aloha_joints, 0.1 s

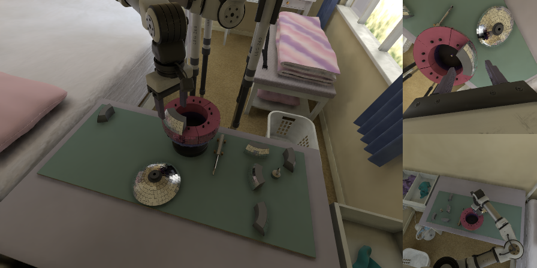R joints 65 103 -85 111 -77 89 -13, 693 -62 234, 0 0 -100, 86 -50 0, 68. Torso joints 650. Base. Camera 1069 97 604, -64 -12 -76, -26 96 7
[1.130, 1.791, -1.491, 1.940, -1.338, 1.560, -0.224, 0.62, 0.650, 0.000, 0.000, 0.000]

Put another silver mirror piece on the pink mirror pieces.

[1.164, 1.793, -1.488, 1.947, -1.336, 1.561, -0.215, 0.62, 0.650, 0.000, 0.000, 0.000]
